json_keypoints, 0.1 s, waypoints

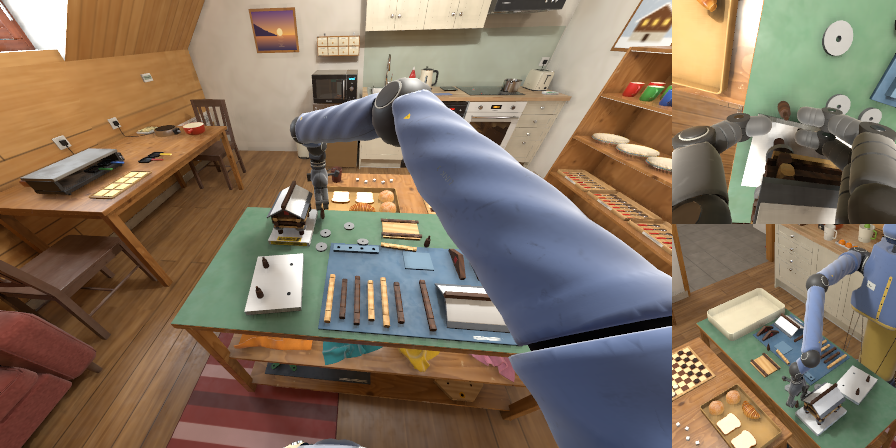R 953 84 893, -10 -2 -100, -98 -19 10, 28, tips 0 -26 158, 15 25 160, -15 25 160. Base. Camera 143 -27 1479, 76 5 -65, 4 -100 -2
{"arm": {"points": [964.9, 86.7, 1012.2, 976.7, 89.0, 890.4, 929.7, 80.0, 895.2], "thumb": [0.0, -26.0, 158.3], "index": [15.2, 24.5, 160.0], "middle": [-15.2, 24.7, 160.3]}, "base": [0.0, 0.0, 0.000]}

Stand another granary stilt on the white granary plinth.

{"arm": {"points": [963.7, 86.9, 998.6, 976.1, 88.8, 876.8, 929.0, 80.4, 881.4], "thumb": [0.0, -25.9, 158.4], "index": [15.2, 23.8, 159.9], "middle": [-15.2, 24.3, 160.1]}, "base": [-0.1, 0.3, 0.000]}
